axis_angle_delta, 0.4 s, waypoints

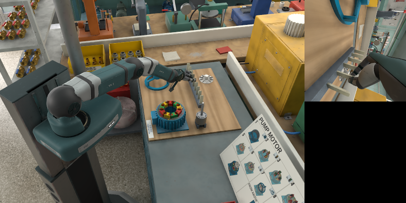R 122 815 91, 58 58 -57, -70 71 0, 0, tips 16 37 124, 17 52 125, 6 43 70. Base. Camera 727 -351 1113, -46 57 -68, 80 60 -4

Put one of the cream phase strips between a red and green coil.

position: 0.0 0.0 1.3; rotation: -0.30 0.47 -0.83 0.7; thumb: 0.1 1.0 -0.3; index: 0.1 -0.8 -0.3; middle: 0.0 0.0 -0.5
base: 0.0 0.0 0.1
